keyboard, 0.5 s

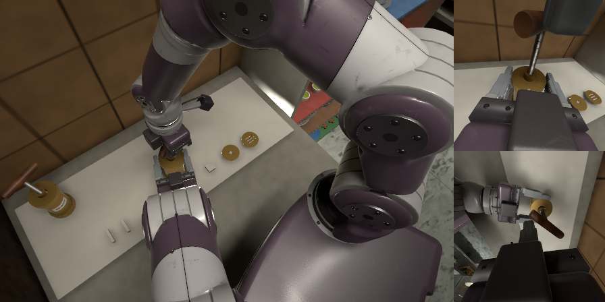R -93 594 303, 0 100 0, -65 0 76, 0. L -112 700 334, -27 19 94, 96 0 28, 67. Base. Camera 822, 5 89 46, 100 -5 0

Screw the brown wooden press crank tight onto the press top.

R> a16 r16 w28 q33 z39 L> x11
